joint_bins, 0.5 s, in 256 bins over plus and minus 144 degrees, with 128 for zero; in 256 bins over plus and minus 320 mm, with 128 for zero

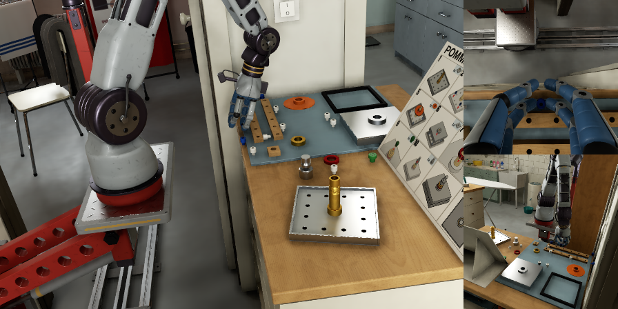R joints -34 27 123 15 48 -68, 573 249 37, -35 0 -94, -1 100 0, 7, tips 18 -10 147, 18 14 147, -18 15 147, -18 -15 147. Torso joints 403. Base. Camera 519 -952 600, 2 87 -48, 99 -8 -11

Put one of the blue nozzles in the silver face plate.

128 128 128 128 128 128 0 128 130 128 128 126 128 128 129 128 128 127 128 128 128 128 128
